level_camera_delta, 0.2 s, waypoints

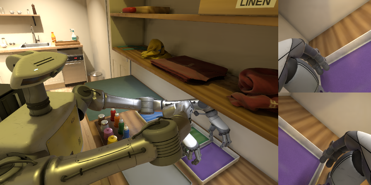R 255 617 516, 7 99 -9, 58 -11 -81, 44, tips 14 20 134, 25 81 135, 7 81 135, -11 44 71. L 442 623 622, 6 99 -8, -57 10 82, 45, tips 14 -20 134, 25 -81 135, 7 -81 135, -11 -43 71. Base. Camera 699, 1 46 89, 100 -2 0

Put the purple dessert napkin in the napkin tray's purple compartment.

R495499497500500500512t499493500i500507500m500508500r500500500 L498497499500500500512t499507500i500492500m500493500r500500500 B500500500
